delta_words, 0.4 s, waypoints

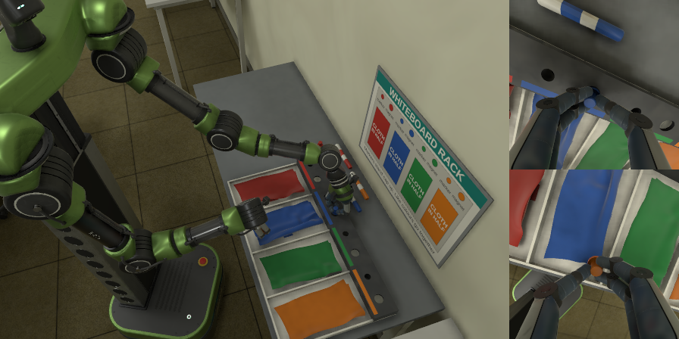R -45 1140 636, 26 96 8, 65 -12 -75, 3, tips 0 -11 145, 12 11 146, -12 7 146. L 230 1164 725, 0 100 0, 60 0 -80, 3, tips 0 9 145, 12 -11 146, -12 -11 147. Base. Camera 1227, -4 78 62, 100 6 0

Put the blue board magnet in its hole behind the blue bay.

R right 0 close 3t500508497i500490496m500495498 L left 1 down 9 close 3t500492497i500506498m500508497 B500500500
